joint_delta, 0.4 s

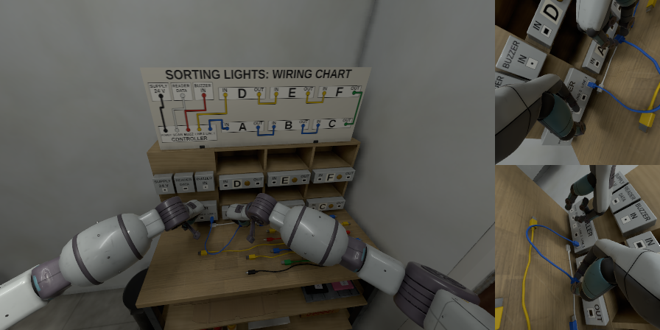R joints 63 29 -65 99 34 -55 -3, 750 28 72, 41 -14 -90, 48 87 8, 1, tips 22 44 153, 24 74 155, 9 56 78. L joints 56 49 -56 109 20 -69 26, 733 251 93, 24 37 -90, -92 38 -9, 14, tips 21 -34 153, 23 -82 155, 9 -54 92. Torso joints 540. Base. Head 0 29. Camera 157 -1 695, 88 0 -48, 0 -100 0

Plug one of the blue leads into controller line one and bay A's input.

R534507468475613557359499t503517494i503483494m500500500 L493468509495447405586499t500500500i500500500m500500500 B500500500
